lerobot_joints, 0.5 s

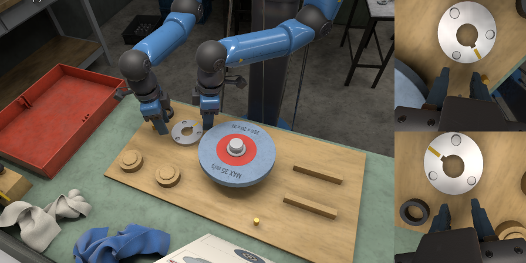R joints -4 9 91 6 -103 -112, 481 -163 914, -6 11 -99, 89 46 0, 36. L joints -36 8 93 3 -95 -27, 421 -46 916, 5 -11 -99, -89 -46 0, 36. Torso joints 802. Base. Camera 912 224 1526, -55 -35 -76, -43 90 -10
{"right_j1.pos": -3.9, "right_j2.pos": 9.2, "right_j3.pos": 91.4, "right_j4.pos": 6.5, "right_j5.pos": -103.2, "right_j6.pos": -111.9, "right_grip.pos": 38, "left_j1.pos": -35.9, "left_j2.pos": 8.0, "left_j3.pos": 93.3, "left_j4.pos": 3.2, "left_j5.pos": -95.2, "left_j6.pos": -26.5, "left_grip.pos": 38, "t1.pos": 801.9, "forward.pos": 0.0, "left.pos": 0.0, "turn_left.pos": 0.0}

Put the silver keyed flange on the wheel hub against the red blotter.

{"right_j1.pos": -4.0, "right_j2.pos": 9.0, "right_j3.pos": 86.9, "right_j4.pos": 6.4, "right_j5.pos": -98.5, "right_j6.pos": -112.4, "right_grip.pos": 38, "left_j1.pos": -35.8, "left_j2.pos": 7.8, "left_j3.pos": 88.6, "left_j4.pos": 3.2, "left_j5.pos": -90.3, "left_j6.pos": -26.9, "left_grip.pos": 38, "t1.pos": 801.9, "forward.pos": -0.1, "left.pos": -0.2, "turn_left.pos": 0.0}
